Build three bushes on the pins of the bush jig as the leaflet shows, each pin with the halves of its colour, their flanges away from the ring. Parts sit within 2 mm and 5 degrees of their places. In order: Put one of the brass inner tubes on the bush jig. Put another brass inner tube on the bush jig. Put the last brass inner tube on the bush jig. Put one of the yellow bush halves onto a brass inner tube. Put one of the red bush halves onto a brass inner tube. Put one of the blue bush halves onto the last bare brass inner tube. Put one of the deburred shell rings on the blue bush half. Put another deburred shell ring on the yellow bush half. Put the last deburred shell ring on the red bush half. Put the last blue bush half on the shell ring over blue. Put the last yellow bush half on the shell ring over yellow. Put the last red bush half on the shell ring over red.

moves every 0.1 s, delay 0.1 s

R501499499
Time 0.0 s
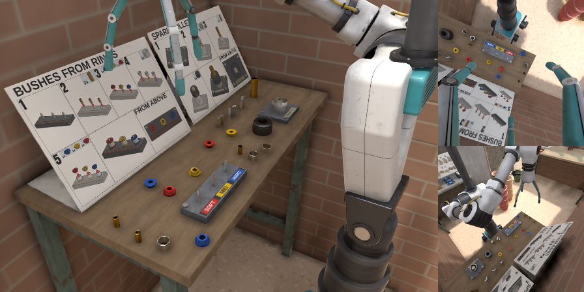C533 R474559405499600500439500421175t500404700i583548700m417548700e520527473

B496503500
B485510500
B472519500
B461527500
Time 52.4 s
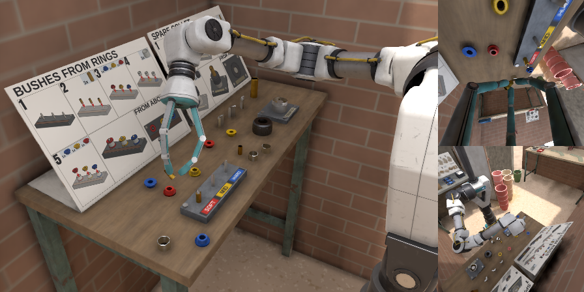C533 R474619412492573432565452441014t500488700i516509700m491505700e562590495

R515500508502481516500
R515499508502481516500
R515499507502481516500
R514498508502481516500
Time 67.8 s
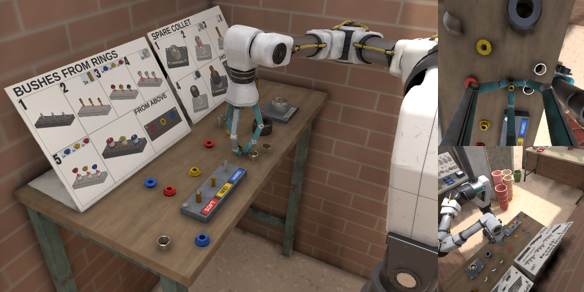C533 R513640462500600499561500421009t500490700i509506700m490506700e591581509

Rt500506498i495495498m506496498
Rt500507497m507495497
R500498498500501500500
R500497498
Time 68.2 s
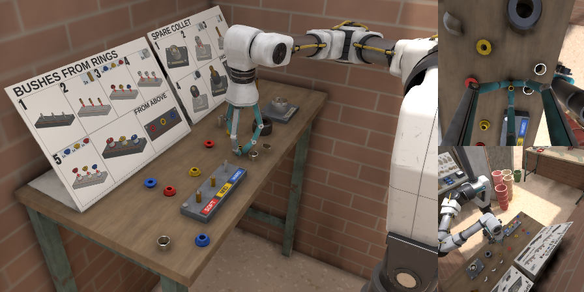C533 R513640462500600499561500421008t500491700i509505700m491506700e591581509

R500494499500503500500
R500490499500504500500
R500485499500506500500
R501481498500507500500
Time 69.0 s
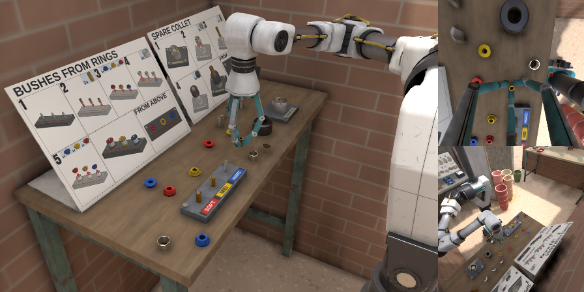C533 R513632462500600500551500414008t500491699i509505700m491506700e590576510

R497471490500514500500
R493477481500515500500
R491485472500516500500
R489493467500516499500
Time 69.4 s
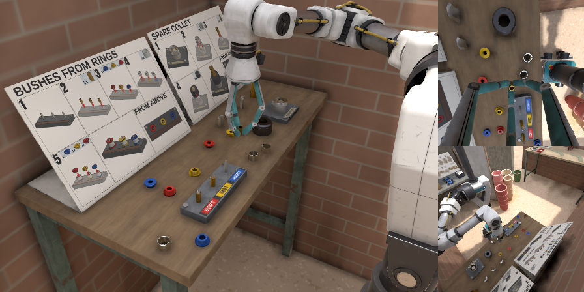C533 R512624461499600500539500408008t500491699i509505700m491506700e587568510

R489498465500515500500
R489500466500515500500
R489501467500514500500
R490501469500514500500
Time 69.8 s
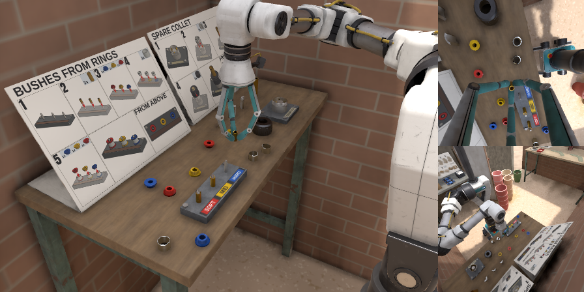C533 R508621449500600500519500402008t500491699i509505700m491506700e577567506

R491502472500513500500
R492503475500511500500
R494504479500509501500
R495506483499508501500
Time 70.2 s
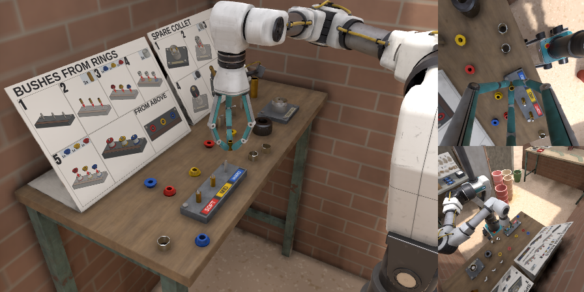C533 R505622440500600500504500400008t500491699i509505700m491506700e569567503

R496506487499506501500
R497505491500505500500
R498503494
hold
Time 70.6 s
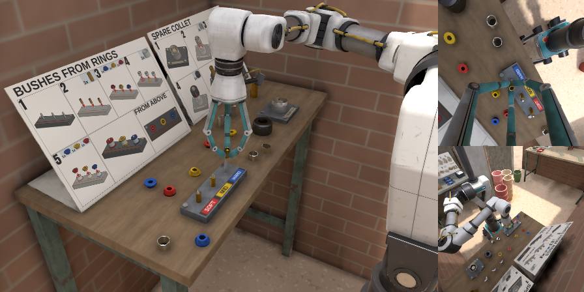C533 R503624436499600500496500400008t500491699i509505700m491506700e566568501

hold
hold
hold
R500500500
R500500501
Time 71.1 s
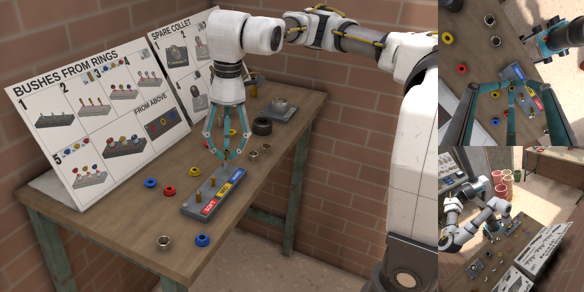C533 R503625435499600500495500400008t500491699i509505700m491506700e565568500

R500501501
R500501500
R500502499
R500502499
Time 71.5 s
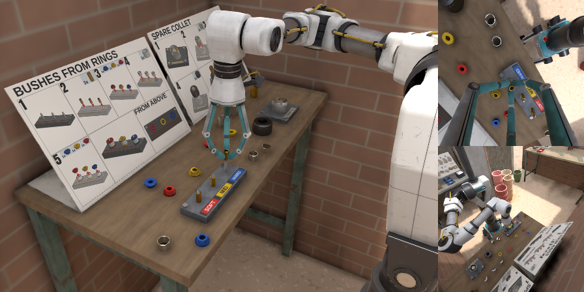C533 R503626436499600500495500400008t500491699i509505700m491506700e566569501

R501502499
hold
R501501498
R500501498
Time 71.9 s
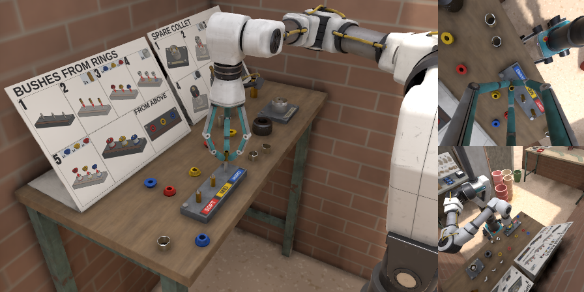C533 R503626436499600500495500400008t500491699i509505700m491506700e566569501

R500501498
R500501498
hold
R500501499
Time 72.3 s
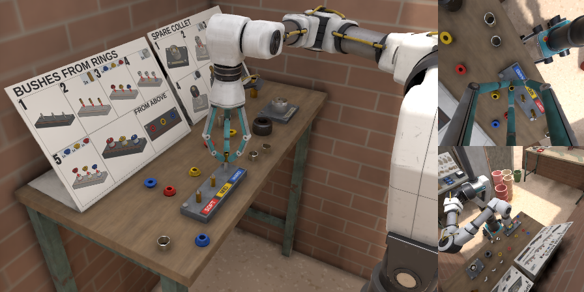C533 R503627436499600500495500400008t500491699i509505700m491506700e566570501

R500501499
R500502499
hold
R501502499
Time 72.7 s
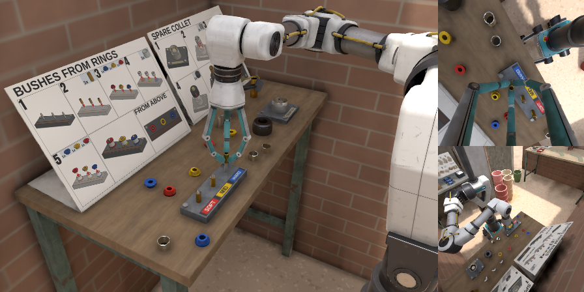C533 R503628436500600500495500400008t500491699i509505700m491506700e566570501

R500502499
R500503499
R500504499
R500505499
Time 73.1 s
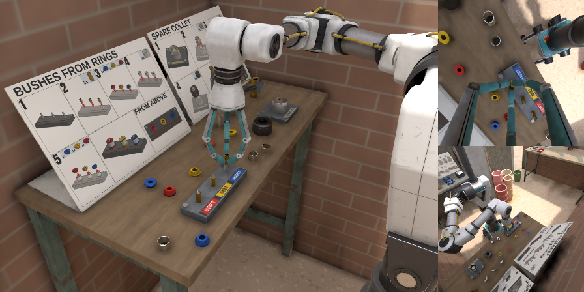C533 R503629436499600500495500400008t500491699i509505700m491506700e566571501

R501505499
R501506499e503501502
R501506499
R501506499
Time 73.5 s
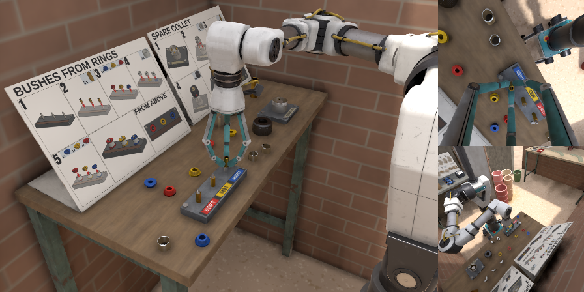C533 R503631436499600500495500400008t500491699i509505700m491506700e566572501

R500506499
R500506499
R500506499
R500504499
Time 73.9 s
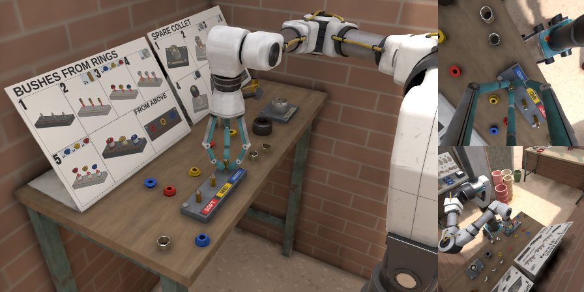C533 R503633436499600500495500400008t500491699i509506700m491506700e567572501

R501503499
R501502499
R500502499
R500502499
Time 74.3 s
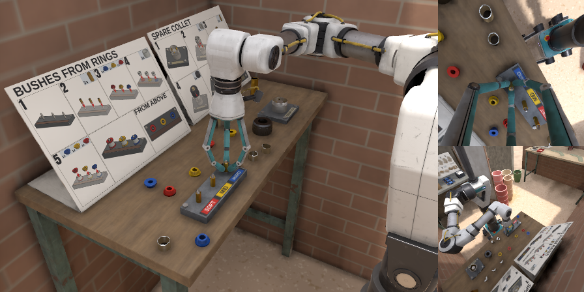C533 R503634436499600500495500400008t500491699i509506700m491506700e567573501

hold
hold
R500500499
R500501499
hold
R500499499
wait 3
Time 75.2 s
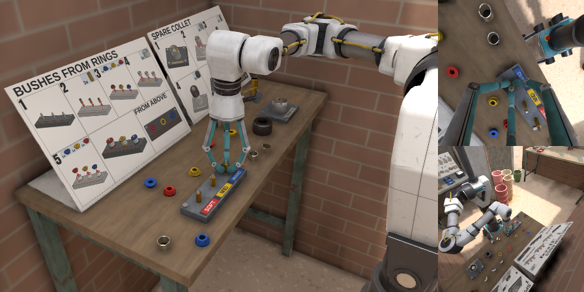C533 R503635436499600500495500400008t500491700i510506700m491506700e567574501

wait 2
Rt500500501i499499499m504497498
Rt500500501i499500500m501499500
Rt500499500i501500500m499500500
Rt500499499i501500500m498501500
Rt500498499i502501500m498501500
Rt500497500i502501500m498501500
Rt500493500i506503500m494503500
Rt500488500i509505499m490505499
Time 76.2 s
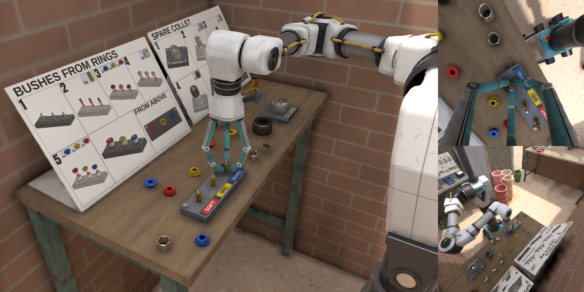C533 R503635436499600500495500400014t500488699i512507700m489508700e567574501

Ri508505499
hold
hold
hold
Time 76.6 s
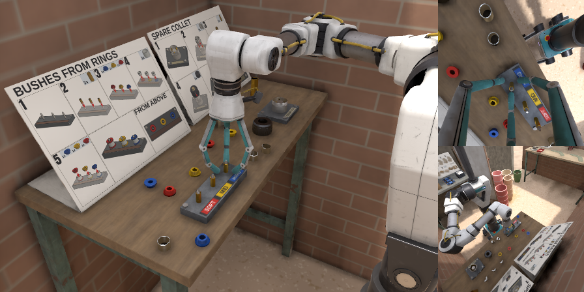C533 R503635436499600500495500400035t500476699i521512700m479513699e567574501

hold
Rm500499500
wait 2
R501497499
R501495499
R501490499
R500486498
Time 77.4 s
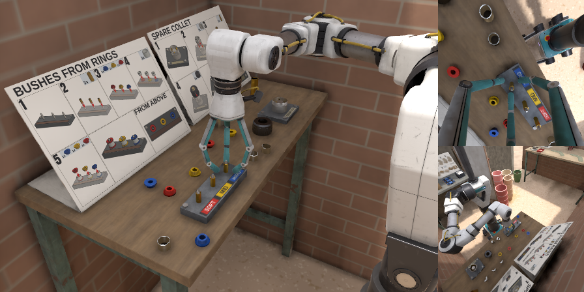C533 R503634436499600500495500400036t500476699i521513700m479512699e567573501

R498481498
R495477499
R487478502
R478482504
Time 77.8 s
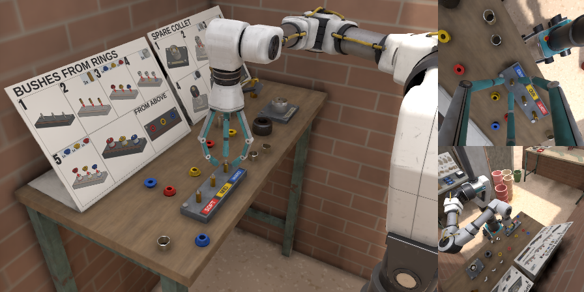C533 R502628436499600500495500400036t500476699i521513700m479512699e566571501

R470489506
R465495506
R464502506
R466508505
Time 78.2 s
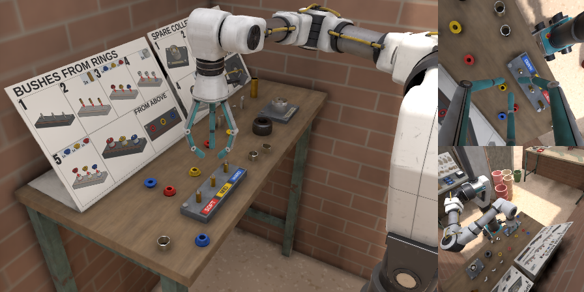C533 R492625438500600500495500400036t500476699i521513700m479512699e561568498

R473516504
R482522502500499501500
R491526501
R497526500
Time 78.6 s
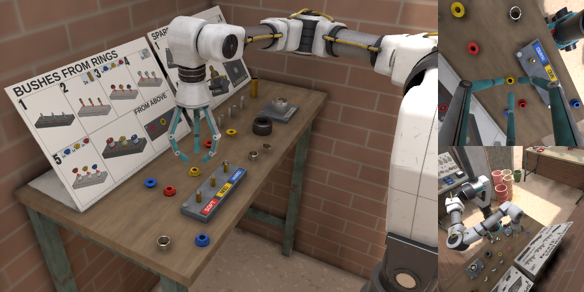C533 R484631440500600500496500400036t500476699i521513700m479512699e557570495

R500523499
R501519499
R500513498
R500508499
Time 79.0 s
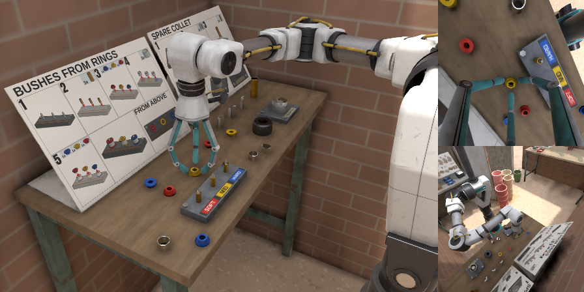C533 R483638440499600500496500400036t500476699i521513700m479512699e557575495

R500505499
R500502499
hold
hold
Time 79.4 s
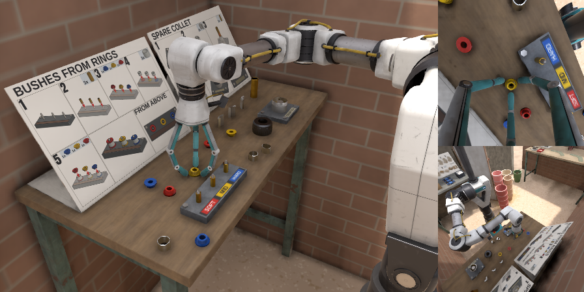C533 R483640440499600500496500400036t500476699i521513700m479512699e557577495

R500500498t500503500i498498500m502499500
Rt500503499i496497499m504498499
R500501498t500507498i490494497m509495497
Rt500501500i499500500m501500500
Rt500503499i496498499m504498499
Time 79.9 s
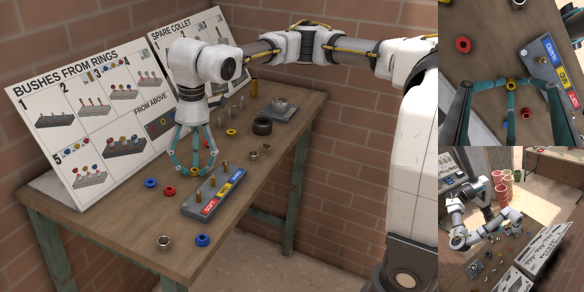C533 R483641440499600500496500400022t500481698i515508698m485509697e557577495

Rt500497502i504503502m496502502
Rt500498501
hold
Rt500504500i497498501m503498501
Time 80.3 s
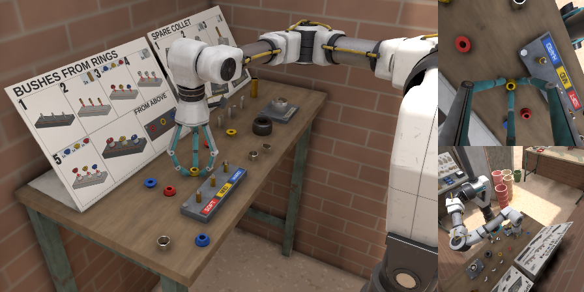C533 R483641440499600500496500400029t500479700i518511700m482510699e557577495

hold
Rt500504500i496497500m504498500
Rt500505500i495496499m505497499
Ri494496498m506497499
Rt500505500i493496498m506497499
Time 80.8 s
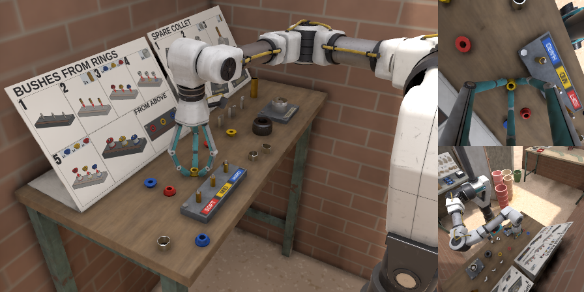C533 R483641440499600500496500400023t500483700i516509701m484509700e557577495

Rt500506499i493496498m507497499
Rt500505498i493497498m507497498
Rt500503498m507496498
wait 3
R500499499
R500496499
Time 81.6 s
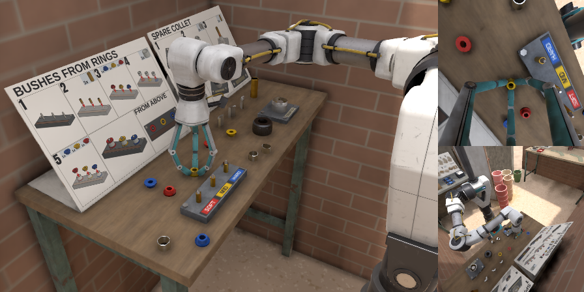C533 R483640440499600500496500400018t500484699i514507700m487507700e557577495

R500491499
R501486499t500501500m506497498e500490501
R501480499i494497498
R501476499
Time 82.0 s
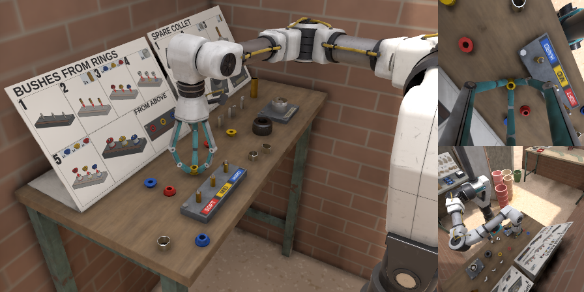C533 R483638440499600500496500400018t500484700i513507700m486507700e557576495

R500471499t500503499
R500469497t500504499
R503468493t500505499i495498498
R507470488
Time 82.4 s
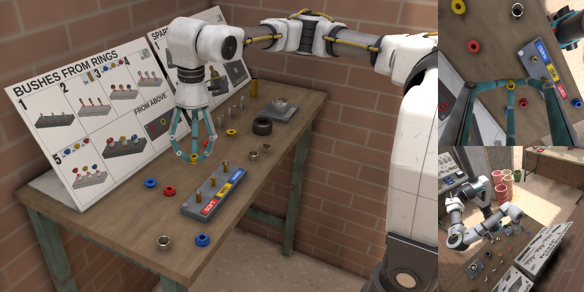C533 R483630440499600500496500400018t500484700i513507700m486507700e557571495

R512478480
R516488474
R519497471
R519501470
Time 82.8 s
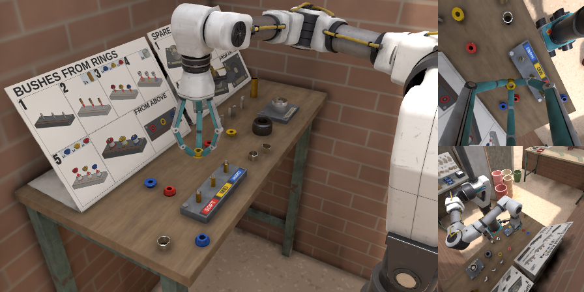C533 R486622435499600500496500400018t500484700i513508700m487508700e555567494

R519502472
R517503475
R513505480
R510507484
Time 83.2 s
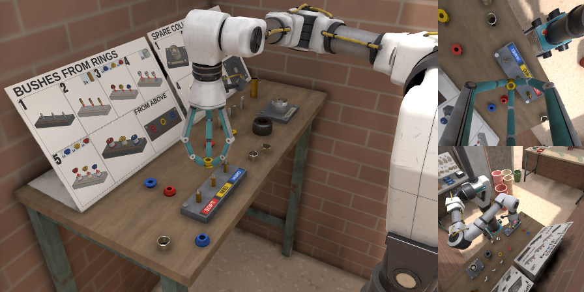C533 R493623425499600500496500400018t500484700i513508700m487508700e554567493

R507507488
R504505492
R502503495
hold
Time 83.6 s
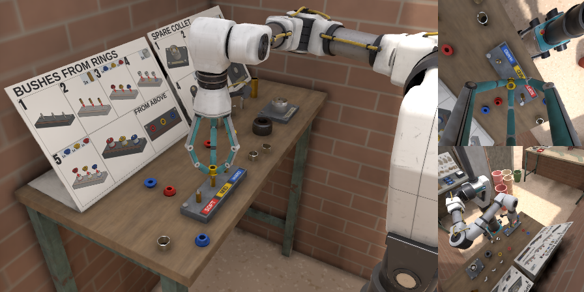C533 R495625422499600500496500400018t500484700i513508700m487508700e553569492

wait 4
R501500498
R501502498e502499502
R501504498
R500505498
